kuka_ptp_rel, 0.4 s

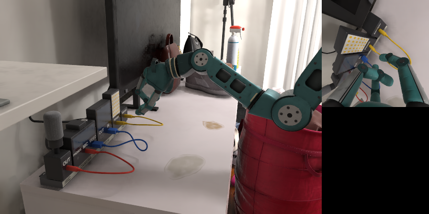R joints 48 18 101 25 -47 157, 502 -381 106, 50 -29 -82, -71 40 -58, 30, tips 0 30 107, 17 10 153, -17 10 153. Torso joints 617. Base. Camera 688 456 405, -28 -90 -33, -96 30 0

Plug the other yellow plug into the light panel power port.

PTP_REL {A1 1.61, A2 -1.54, A3 4.64, A4 1.88, A5 -3.58, A6 -0.94}
GRIP(29.7)
